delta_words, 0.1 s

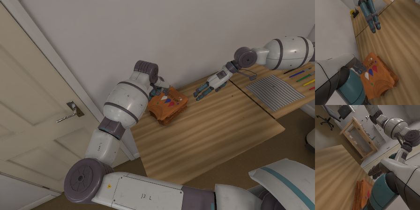R 172 691 616, -32 93 17, -86 -21 -47, 119, tips 22 -14 152, 30 130 154, 6 130 155. L -113 660 604, -42 91 6, -73 -29 -62, 119, tips 21 14 151, 30 -127 154, 6 -130 155. Base. Camera 1734, -13 77 63, 99 16 0

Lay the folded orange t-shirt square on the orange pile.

Rt500500501i500501500m500501500 L left 5 near 35 ccw 4 tipright 2t500500501i500498499m500500500 B500500500
